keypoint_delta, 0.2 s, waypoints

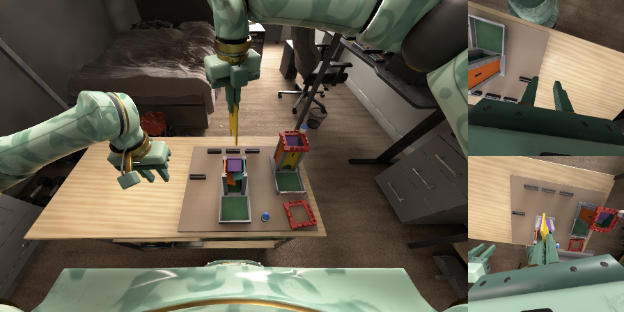R -2 250 351, 0 100 1, 92 -1 38, 3. L -208 379 212, 1 100 0, -100 1 -6, 30. Base. Head 0 53. Camera 587, 0 80 60, 100 0 0

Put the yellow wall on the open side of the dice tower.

R500494473507499496492499504 L501500500499500500499500500 B500500500 E501500
